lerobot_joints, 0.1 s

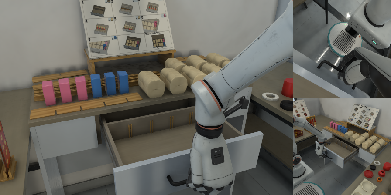R joints -4 -1 137 -14 54 170, 441 6 50, 57 0 -82, -82 1 -57, 5, tips 22 55 176, 33 82 178, 9 82 179, -14 57 87, -29 57 79. Torso joints 390. Base. Camera -25 335 583, 85 -29 -44, -34 -94 -1
{"j1.pos": -4.3, "j2.pos": -0.8, "j3.pos": 137.0, "j4.pos": -13.6, "j5.pos": 53.8, "j6.pos": 169.8, "grip.pos": 4, "thumb_x.pos": 21.8, "thumb_y.pos": 54.9, "thumb_z.pos": 175.7, "index_x.pos": 33.5, "index_y.pos": 81.6, "index_z.pos": 177.6, "middle_x.pos": 8.9, "middle_y.pos": 81.5, "middle_z.pos": 178.6, "ring_x.pos": -13.7, "ring_y.pos": 57.2, "ring_z.pos": 87.4, "little_x.pos": -29.5, "little_y.pos": 57.0, "little_z.pos": 78.8, "t1.pos": 390.4, "forward.pos": 0.0, "left.pos": 0.0, "turn_left.pos": 0.0}

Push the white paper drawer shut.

{"j1.pos": -4.0, "j2.pos": 1.8, "j3.pos": 134.1, "j4.pos": -13.6, "j5.pos": 53.9, "j6.pos": 169.5, "grip.pos": 0, "thumb_x.pos": 22.7, "thumb_y.pos": 70.5, "thumb_z.pos": 170.7, "index_x.pos": 31.8, "index_y.pos": 72.4, "index_z.pos": 174.3, "middle_x.pos": 8.1, "middle_y.pos": 70.3, "middle_z.pos": 173.6, "ring_x.pos": -13.7, "ring_y.pos": 58.2, "ring_z.pos": 83.4, "little_x.pos": -29.5, "little_y.pos": 57.0, "little_z.pos": 75.8, "t1.pos": 390.5, "forward.pos": 0.2, "left.pos": 0.1, "turn_left.pos": 0.0}
